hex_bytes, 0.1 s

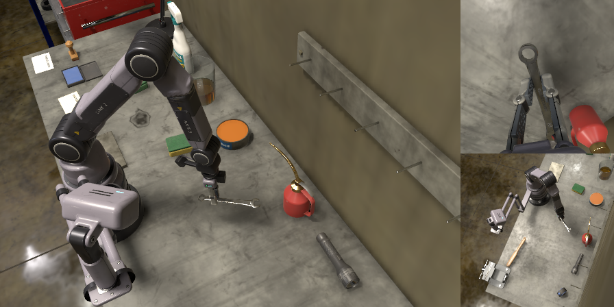R -110 997 736, 1 100 3, 18 -4 98, 12. Camera 1129, -5 75 66, 100 7 0

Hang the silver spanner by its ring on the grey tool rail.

7A486F6CA7617CE966FFF
